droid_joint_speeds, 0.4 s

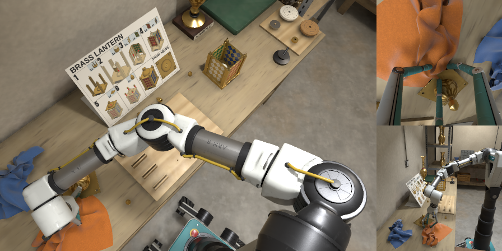R joints 71 -3 -100 63 -119 71 -88, 549 157 800, 26 -4 -96, 92 -30 26, 45, tips 0 -28 199, 26 15 200, -25 14 199. Torso joints 449. Base. Camera 231 21 1808, 16 -34 -93, -80 -60 9

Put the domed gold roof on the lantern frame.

[0.01, 0.01, 0.01, 0.01, 0.02, 0.01, -0.01, 0.74, 0.000, -0.005, 0.001, 0.000, 0.000, 0.000, 0.000, 0.000, 0.000, 0.000, 0.000, 0.000, 0.000]
